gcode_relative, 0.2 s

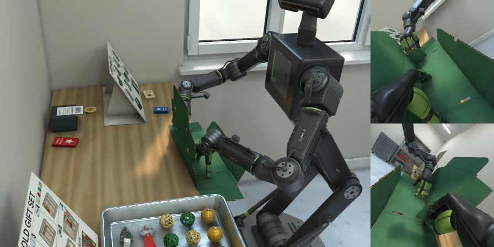R 427 -152 847, 13 50 -86, 22 83 52, 4, tips 15 37 124, 22 57 126, 4 56 125, -12 58 122, -28 59 109. L 398 62 814, 1 -2 -100, -16 99 -2, 96, tips 15 15 122, 21 -107 124, 3 -110 124, -13 -108 121, -28 -105 101. Base. Camera 737 1356 1791, -17 -84 -51, -98 19 2

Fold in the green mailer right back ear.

T1 G91 G1 X-2.2 Y5.7 Z-0.3 A-1.5 B0.4 C-5.7 S4.8
T2 G91 G1 X-0.1 Y0.6 Z-0.2
T2 M100 (thumb) 0.3 -0.9 0.4
T2 M100 (middle) 0.6 1.1 0.5
